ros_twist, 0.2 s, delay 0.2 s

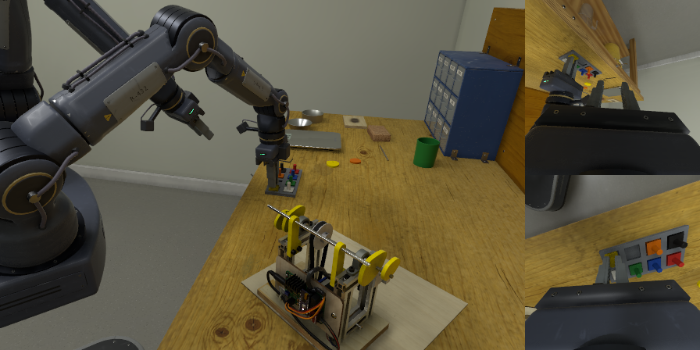R 618 -56 852, 7 0 -100, 83 56 5, 9. L 472 59 984, 63 12 -77, -19 98 0, 32. Camera 112 -786 1308, 49 75 -44, 84 -54 1

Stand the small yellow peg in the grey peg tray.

right_twist: {linear: {x: 0.000, y: 0.000, z: 0.000}, angular: {x: 0.00, y: 0.00, z: 0.00}}
right_gripper: {position: 0.000}
left_twist: {linear: {x: 0.000, y: 0.000, z: 0.000}, angular: {x: 0.00, y: 0.00, z: 0.00}}
left_gripper: {position: 0.032}
